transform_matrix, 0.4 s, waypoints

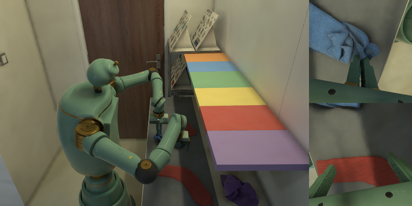R 479 -104 974, 2 25 -97, 100 -4 1, 100. L 387 119 922, 0 0 -100, -100 6 0, 5. Base. Camera 401 -1029 1767, -3 87 -49, 100 1 -3
right matrix: 0.040 0.999 0.018 0.479 0.967 -0.043 0.252 -0.104 0.253 0.007 -0.967 0.974; gripper: 0.100
left matrix: -0.057 -0.998 -0.004 0.387 -0.998 0.057 -0.001 0.119 0.001 0.004 -1.000 0.922; gripper: 0.005
base: 0.000 0.000 0.000

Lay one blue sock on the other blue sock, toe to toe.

left matrix: -0.143 -0.977 -0.160 0.456 -0.990 0.139 0.032 0.107 -0.009 0.163 -0.987 0.949; gripper: 0.000
